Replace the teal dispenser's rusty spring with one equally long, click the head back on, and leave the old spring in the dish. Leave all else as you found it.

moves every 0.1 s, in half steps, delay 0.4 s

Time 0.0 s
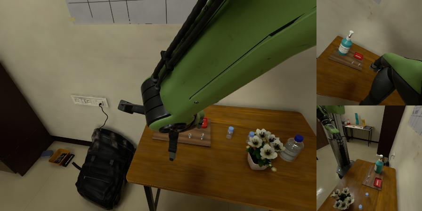C539 R511586315500600500547500588096t515488623i521606624m504606625r487607622e527478260

hold
B501500504
B505500515
B511500530
R500500507 B516501544
B520501556
B523501566
B526502572
B527502576
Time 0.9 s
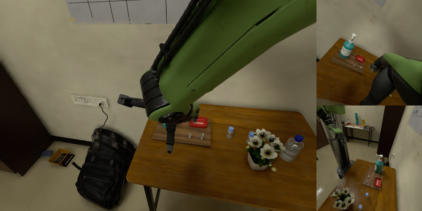C539 R508586326499600501540500592096t515488623i521606624m504606625r487607622e529478273

B527502575
B526502572
B524502566
B521501557
B517501545
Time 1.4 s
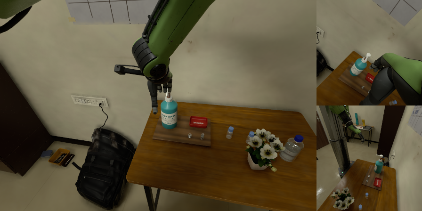C539 R492586366499600500515500599096t515488623i521606624m504606625r487607622e526478319

B512501533
B506500518
hold
R502498494
hold
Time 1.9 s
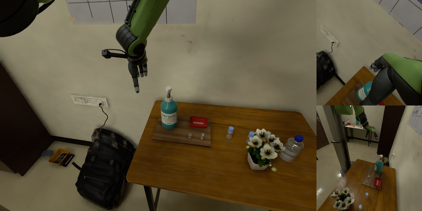C539 R474586392500600500496500600096t515488623i521606624m504606625r487607622e516478352

R501500498
hold
hold
hold
hold
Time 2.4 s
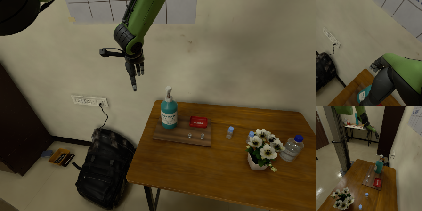C539 R473586392499600500495500600096t515488623i521606624m504606625r487607622e516478353

hold
Rr500499500
Ri501500500m501500500r500480501
Ri502500500m502500500r501448487
Ri502500500r502438457
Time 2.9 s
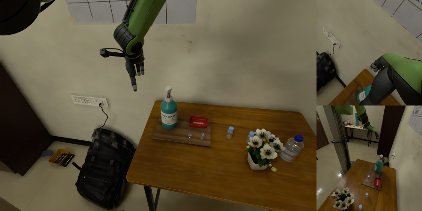C539 R473586392499600500495500600096t515488623i521606624m504606625r487607622e516478352

Rr502459447
hold
Rr501498487
Rr501500495
R501498503t500504501i500493501m500496500r500500497
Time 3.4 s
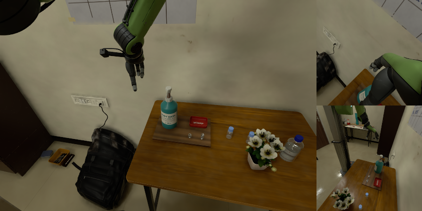C539 R473586392499600500495500600096t515488623i523606624m506606625r489541583e516478352

R513492513507504497500t500512501i500485501m500488500
R526484526512506496500i501486501m500488500
R532478535515508495500t500513500i501489500m500488500
R537474535518510495500t500511500i500496500m500488500
R538468536519512493500t500506500i500496500m500495500
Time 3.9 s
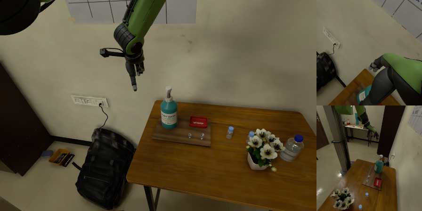C539 R474586393500600502496498600091t515493624i523597626m506601625r490540567e516478352

R540464538520512491500t500505500i500497500m500495500
R545462538520514491500t500510500i500495500m500497500r500500499
R548462536521514492500t500502500i500498500m501498500
R553462532521516492500
R554460530520518491500i500501500
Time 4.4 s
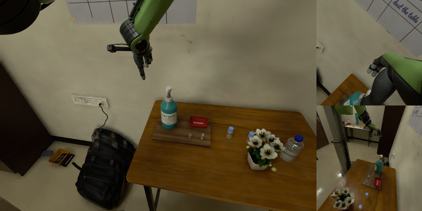C539 R484578403507598517504483598064t515507624i524586626m506587625r490540566e521480343

R555460528520518491500r500500501
R555458528520518491500
R558458525520520491500
R558458521517522492500
R556460517516524494500
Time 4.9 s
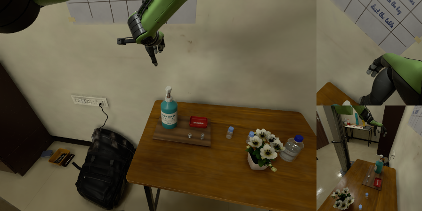C539 R498568412518593533517464592059t515510624i524584626m507585625r490540566e527487332

R557460515516524494500
R555464511515524495500
R554470508514526497500
R556474502514526497500
R556474498512526496500e506532480
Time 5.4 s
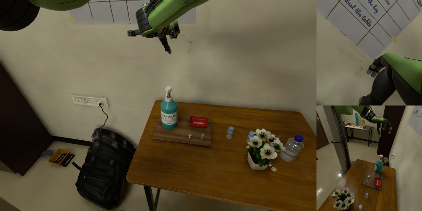C539 R514558418531585542531449581060t515509624i524584626m507585625r490540566e530494324

R552480493510526499500e508602450
R547484490506524502500e501604461
R541490491505524503500e494578480
R538490493505524503500
R531498492504526505500
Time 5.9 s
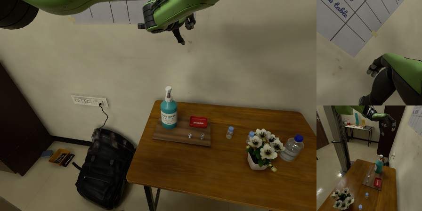C539 R528551419543580542547441565060t515509624i524584626m507585625r490540566e531504319

R527502491503524507500
R524508489500522507500
R519512489499522509500
R512514493498520511500
R504516498497518512500
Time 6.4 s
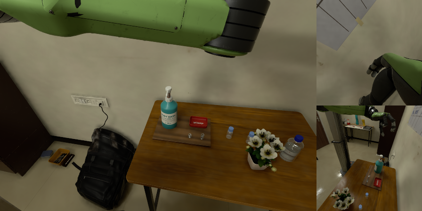C539 R538551416547581535563441551060t515509624i524584626m507585625r490540566e528522317

R497518501496516514500
R492520502496514514500
R489522502495512516500
R483522504495512516500
R477522507492510516500
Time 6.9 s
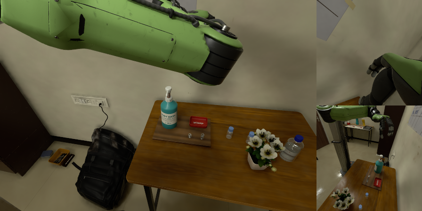C539 R540555414543587525577450540060t515509624i524584626m507585625r490540566e522536321

R473520509492508516500
R466518512492506516500
R464518512492504516500
R461516513492502516500
R460514515492502516500
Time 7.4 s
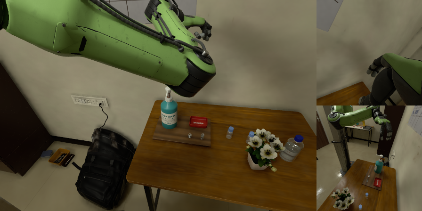C539 R535561416532594516587465535060t515509624i524584626m507585625r490540566e514547329

R457512515492500516500
R455512514493498515500
R457508515493498515500
R460506517493498515500
R462502518494496513500
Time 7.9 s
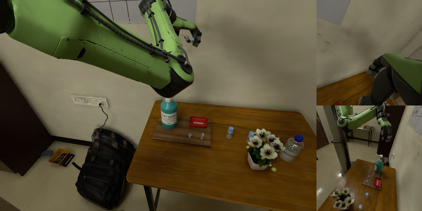C539 R524565419517598508592481535060t515509624i524584626m507585625r490540566e504553339

R461500516495496511500
R461500513495496511500
R464500512494496510500
R476500508496496507500
hold
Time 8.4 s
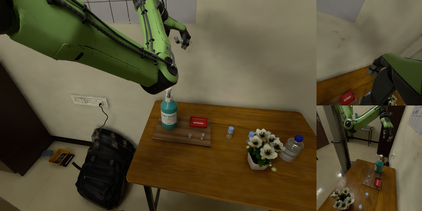C539 R513567423505600503592494538060t515509624i524584626m507585625r490540566e496556347

hold
hold
hold
hold
R500506500e500506500
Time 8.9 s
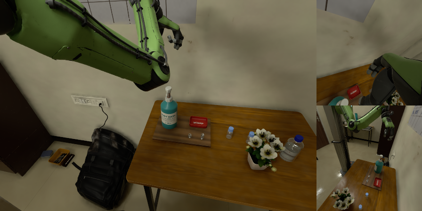C539 R508567425500600500592500540060t515509624i524584626m507585625r490540566e493556351

R500516500e500518500
R500530500e500532500
R500542500e500542500
R500552500e499548497
R500554500e499548497
R497550501e499546497
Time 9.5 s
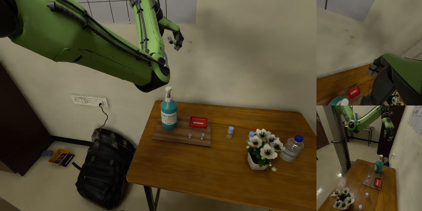C539 R508569425500600500592500540060t515509624i524584626m507585625r490540566e493560351

R498542499e500542500
R500540500e500542500
R500540500e500542500
R500542500e500542500
R500540500e500542500
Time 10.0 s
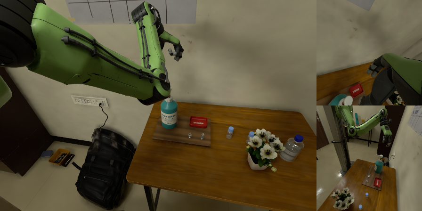C539 R508583425500600500592500540060t515509624i524584626m507585625r490540566e493572350

R500542500e500542500
R500540500e500542500
R498542499e500542500
R498540499e500542500
R500538500e499542502
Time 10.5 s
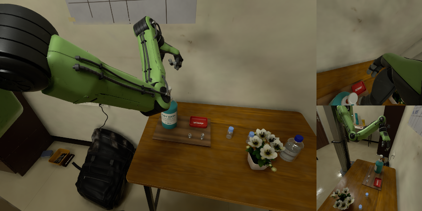C539 R508594425500600500592500540060t515509624i524584626m507585625r490540566e493583350

R499530502e501538506
R499518502e501526506
hold
hold
hold
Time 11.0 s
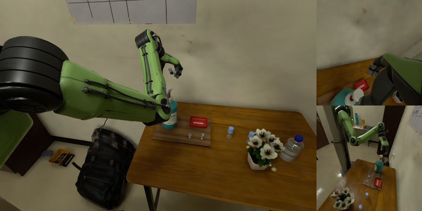C539 R508604425500600500592500540060t515509624i524584626m507585625r490540566e493594351

hold
hold
R499504497t500505500i500496500m500495500
R496506495
R494506494t500505500i500495500m500495500
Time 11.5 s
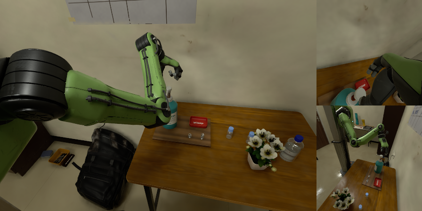C539 R508605425500600500592500540060t515509624i524584626m507585625r490540566e493595351

R493508493t500504500i500495500m500495500
R493512493t500505500i500497500m500497500r500500499
R494516494t501519497i499491499m499491498r500500497
R497518498t500504499i500497499m500497499r500500499
R497518498500498500500t500496500i500501500m500501500r500500501
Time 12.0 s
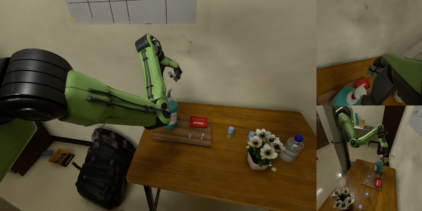C539 R507607424500600500592500540050t515514624i524580626m507579625r490540566e493596350

R497520498
R498520496500498500500
R498520499
R502518501500498500500
R502518501
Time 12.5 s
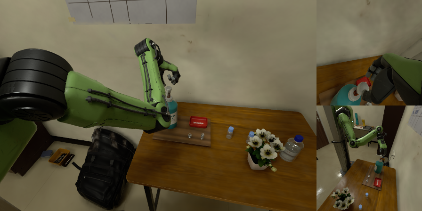C539 R506611423500600500591500541039t515520624i524575625m506575625r490540566e492598347

R500516500
hold
hold
hold
Rt500505500i500495500m500496500
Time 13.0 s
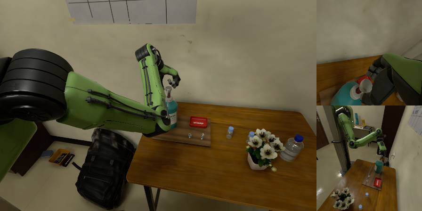C539 R506616423500600500591500542043t515517624i524576625m507576625r490540566e492600345

hold
Ri500495500m500496500
Rt500503500i500495500m500496500
Rt500503500i500495500m500496500
Ri500495500m500496500
Rt499503501i500499500m500496501
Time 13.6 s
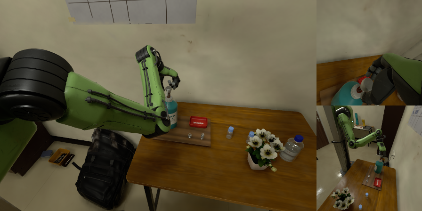C539 R506617422500600500591500542036t515521624i524572625m506573625r490540566e492600345

R500500500t499503500m500496500
Rt500501500m500498500
Rt501509498i499493499m500496498r500500499
Rt502520494i499487497m499491496r500500497
Rt503528490i498484495m499487494
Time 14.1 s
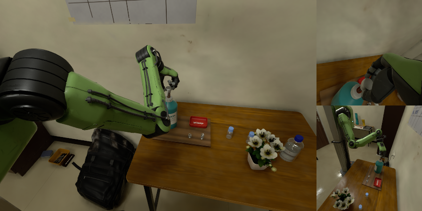C539 R506617423500600500591500542028t515525625i524568626m506567626r490540566e492600345

Rr500500497
Rt502520495i498488497m500490497r500500497
Rt502520494
Rt502519495i498489497m500491497r500500497
Rt502519494r500501497
hold
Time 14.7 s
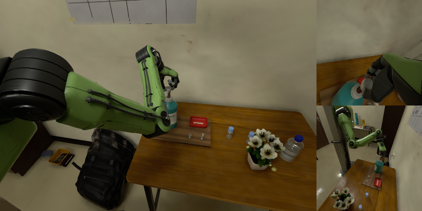C539 R506617423500600500591500542023t515527624i524566625m506566625r490540563e492600345

Rr500501498
hold
R500498500r500501498
hold
R501496503
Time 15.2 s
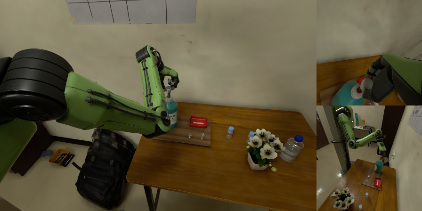C539 R506617423500600500591500542024t515527624i524566626m506566625r490541557e492600345

R499494502
R499492502t503521494i498488496m500490496r500501499
R499490502t503524493i498487496m500489496
R500492500t503522493m500490496
R500496500t502520494i499489497m500491497
R500496500500502500500
R500496500
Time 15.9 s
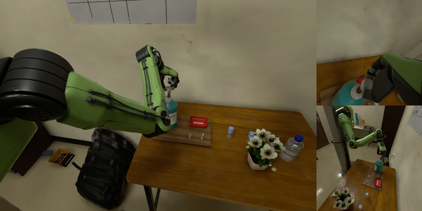C539 R507616423500600500591500542024t515526624i524565626m506565625r490543556e492600346

R500494500
hold
hold
hold
R498494499
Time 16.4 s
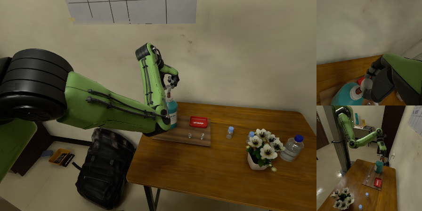C539 R507614423500600500591500541024t515526624i524565626m507565625r490543555e492599346

R498490499
R500486500
R500486500500502500500
R500486500
R500484500
R500484500
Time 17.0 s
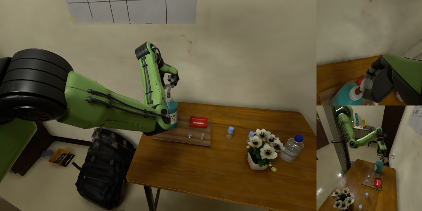C539 R506613423500600500591500541024t515526624i524565626m507565625r490543555e492599347

R500484500500502500500
R501488498
R501490498
hold
R498498499
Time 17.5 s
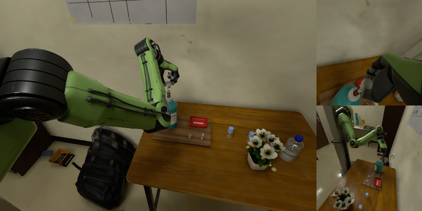C539 R507609423500600500592500540024t515526624i524565626m507565625r490543555e493597349

Rt503520494
hold
hold
R500502488502498497500
R501504477502498494500
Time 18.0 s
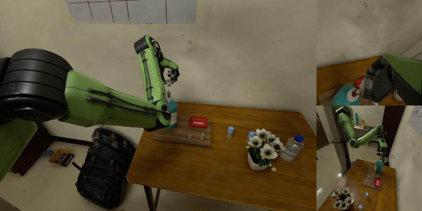C539 R507607423500600501592500540024t515526624i524565626m507565625r490543555e493597349

R501506469503498492500
R497510467503498492500
R494516465503498492500
R493520462502498494500
R491526461503498495500
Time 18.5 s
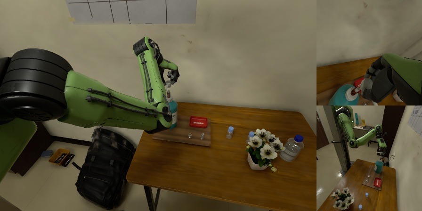C539 R507608420503600501591497541024t516526624i524565626m507565625r490543555e495598344

R491528461
R491534461501500498500
R492542464
R491548466499500502500
R491550466
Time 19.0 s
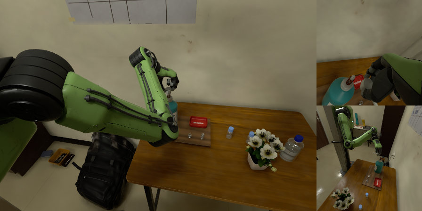C539 R506613410509600505590490542024t516526624i524565626m507565625r490543555e499601332

R491554466498500503500
R492558464498500503500
R493562467498498506500
R496564469498496506500
R498566473497496505500
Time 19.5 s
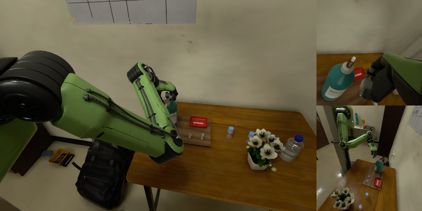C539 R504625400508600505590490542024t516526624i524565626m507565625r490543555e500603319

R497568475497494505500
R498568473497492505500
R499564471497488505500
R501560472498486503500
R502558475498484503500
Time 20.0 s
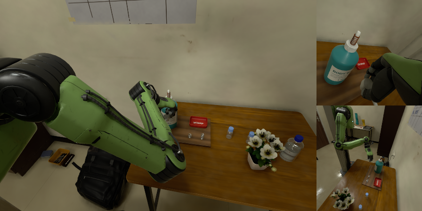C539 R502641392504600502589495545024t516526624i524565626m507565625r490543555e500605308

R500556478498482503500
R497552482498480503500
R496546483501478503500
R496540483501478503500
R497536486500478500500t501520494m499492497
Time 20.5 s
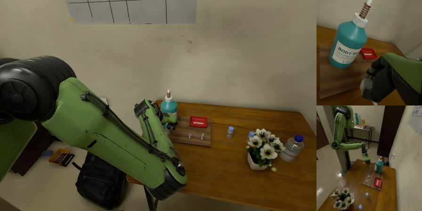C539 R502658385501600500583499555024t516526624i524565626m507565625r490543555e499604298

R498530489500482500500
R499518494502488501500
hold
hold
hold
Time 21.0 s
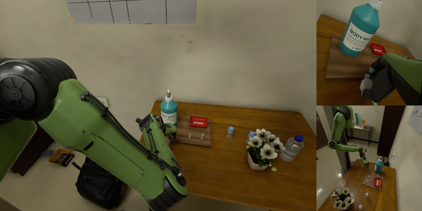C539 R502669381500600500571501570024t516526624i524565626m506565625r490543555e499604292

R500506500500498500500
R498512499500496500500
R497516501500494500500
R500516500500494500500
R500514500500494500500
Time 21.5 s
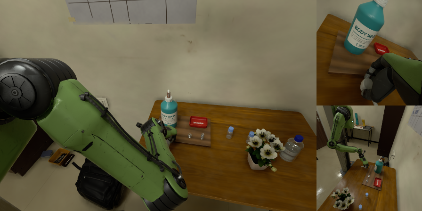C539 R502671381499600500568500573024t516526624i524565626m506565625r490543555e499603291

R501512498500494500500
R500510500
R501508498500498500500
R500506500500498500500
hold
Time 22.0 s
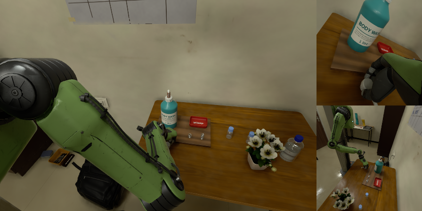C539 R502675380499600500564500577024t516526624i524565626m506565625r490543555e497604291

R500502500
hold
Rt500520494i497488496m500492497
hold
hold
